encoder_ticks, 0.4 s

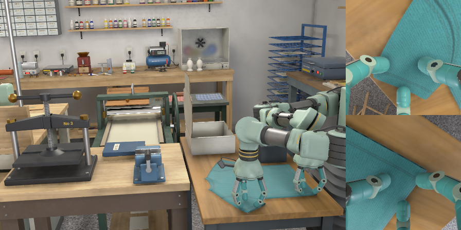R joints 86 -9 -81 101 -136 125 156, 338 136 23, 0 0 -100, 0 100 0, 35, tips 0 -26 146, 22 13 146, -22 13 146. L joints 97 34 -97 87 -117 106 -71, 557 193 22, 0 0 -100, 0 -100 0, 39, tips 0 28 147, 24 -13 146, -24 -13 146. Torso joints 262. Base. Camera 853 1266 622, -6 -96 -27, -100 7 -3
3029,1951,1127,3202,505,3467,3820,35,0,-26,146,22,13,146,-22,13,146,3156,2430,946,3032,712,3255,1238,39,0,28,147,24,-13,146,-24,-13,146,262,0,0,2048

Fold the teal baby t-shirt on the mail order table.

3025,1951,1124,3203,502,3464,3822,35,0,-26,146,22,13,146,-22,13,146,3152,2431,946,3033,710,3252,1241,39,0,28,147,24,-14,147,-24,-14,147,262,0,0,2048
